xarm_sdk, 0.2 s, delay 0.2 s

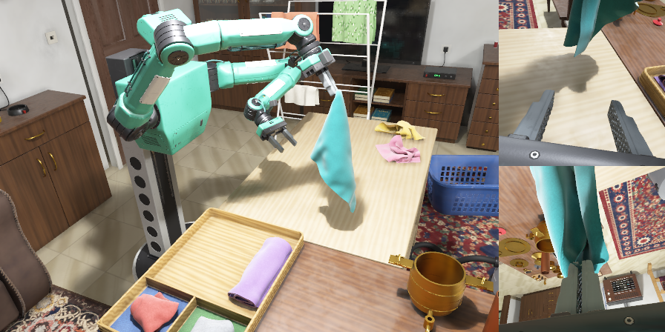R 732 -33 1248, 58 -12 -81, 20 98 0, 2. L 537 62 978, 82 -33 -47, -37 -93 -1, 60. Base. Camera 1064 -1143 1668, -43 75 -51, 88 47 -7
right.set_servo_cartesian([731.8, -33.1, 1248.4, -179.9, 36.2, 168.8])
right.set_gripper_position(18)
left.set_servo_cartesian([536.5, 62.5, 977.8, -179.3, -62.1, -22.5])
left.set_gripper_position(462)
base.move(0.0, 0.0, 0.0)

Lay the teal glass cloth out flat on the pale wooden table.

right.set_servo_cartesian([731.8, -33.1, 1248.5, -179.9, 36.2, 168.7])
right.set_gripper_position(3)
left.set_servo_cartesian([557.2, 73.5, 970.6, -179.5, -62.7, -31.4])
left.set_gripper_position(431)
base.move(0.0, 0.2, 0.0)
